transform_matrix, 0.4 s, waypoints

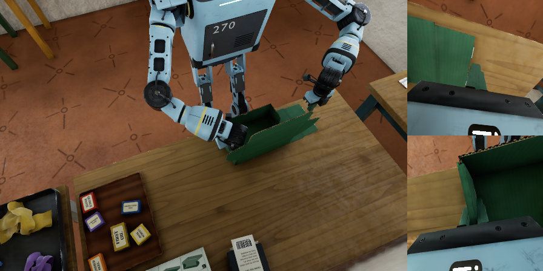R 424 -171 25, -38 -1 -93, -4 100 0, 9. L 412 261 36, 0 0 -100, -3 100 0, 0. Base. Camera 869 -406 999, -46 14 -88, 35 94 -3
right matrix: -0.926 -0.039 -0.376 0.424 -0.036 0.999 -0.015 -0.171 0.376 0.000 -0.927 0.025; gripper: 0.009
left matrix: -0.999 -0.032 0.001 0.412 -0.032 0.999 -0.002 0.261 -0.001 -0.002 -1.000 0.036; gripper: 0.000
base: 0.000 0.000 0.000

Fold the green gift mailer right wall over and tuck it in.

right matrix: -0.899 -0.038 -0.436 0.417 -0.035 0.999 -0.016 -0.172 0.437 0.001 -0.900 0.028; gripper: 0.011
left matrix: -1.000 -0.031 0.000 0.414 -0.031 1.000 -0.001 0.261 0.000 -0.001 -1.000 0.035
